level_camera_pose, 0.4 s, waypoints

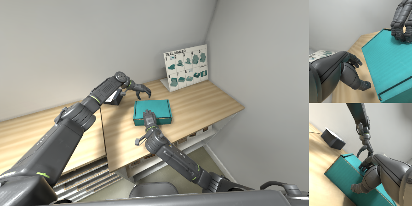R -47 513 331, -12 84 53, -19 -55 82, 47, tips 13 9 104, 17 69 105, 3 70 105, -11 70 102, -23 72 92. L -67 495 494, 22 97 3, -97 22 -13, 52, tips 13 -7 105, 18 -71 105, 3 -72 105, -11 -73 102, -23 -73 92. Base. Head -3 48. Camera 1444, 0 74 67, 100 0 0
R488628333488584553481445582047t500500500i500500500m500500500r500500500l500500500 L483624373522597503403522487052t500500500i500500500m500500500r500500500l500500500 B500500500 E500500

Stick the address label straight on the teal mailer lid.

R488630332488584553481446582047t499500500m499498499 L473610371535593512412537471052t499501500i500499500m500501500 E499500
